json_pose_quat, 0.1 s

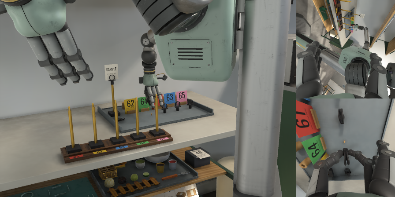R 403 -624 88, 0 0 -100, -69 73 0, 11, tips 0 -15 145, 23 83 143, 0 14 146, -23 82 143. L 206 365 495, 11 -87 -47, 24 -44 87, 126, tips 0 76 145, 23 -74 147, 0 -74 147, -23 -74 147. Base. Camera -89 827 527, 32 -91 -27, -95 -32 -3
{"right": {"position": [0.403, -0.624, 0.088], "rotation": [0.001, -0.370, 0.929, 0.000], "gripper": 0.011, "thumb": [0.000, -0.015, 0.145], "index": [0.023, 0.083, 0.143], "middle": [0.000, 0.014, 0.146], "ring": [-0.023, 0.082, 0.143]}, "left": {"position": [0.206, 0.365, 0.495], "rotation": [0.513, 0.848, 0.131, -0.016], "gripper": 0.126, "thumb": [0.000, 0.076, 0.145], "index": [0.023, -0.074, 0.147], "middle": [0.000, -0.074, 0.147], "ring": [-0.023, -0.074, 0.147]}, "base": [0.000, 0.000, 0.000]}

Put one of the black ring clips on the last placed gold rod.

{"right": {"position": [0.410, -0.599, 0.110], "rotation": [0.000, -0.369, 0.929, 0.000], "gripper": 0.000, "thumb": [0.000, -0.009, 0.143], "middle": [0.000, 0.005, 0.143]}}
